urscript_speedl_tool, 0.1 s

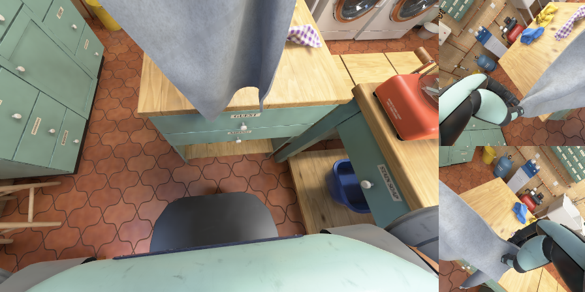R 55 3 237, 2 98 -17, -9 18 98, 2, tips 12 34 103, 19 47 105, 4 49 105. L -153 4 218, 2 98 -17, 9 -17 -98, 0, tips 15 -35 103, 17 -48 105, 3 -47 105. Base. Head -6 54. Camera 1219, 3 94 34, 100 -3 0

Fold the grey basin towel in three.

speedl(in_tool([0.014, 0.025, 0.094, 0.08, 0.03, -0.02]), a=5) # right
rq_move(255) # right
set_thumb([0.000, 0.000, 0.000]) # right
set_index([0.000, 0.000, 0.000]) # right
set_middle([0.000, 0.000, 0.000]) # right
speedl(in_tool([-0.006, -0.030, 0.112, -0.10, 0.01, 0.05]), a=5) # left
rq_move(255) # left
set_thumb([0.000, 0.000, 0.000]) # left
set_index([0.000, 0.000, 0.000]) # left
set_middle([0.000, 0.000, 0.000]) # left
set_base([0.000, 0.000, 0.00])
set_head([0.00, 0.00])
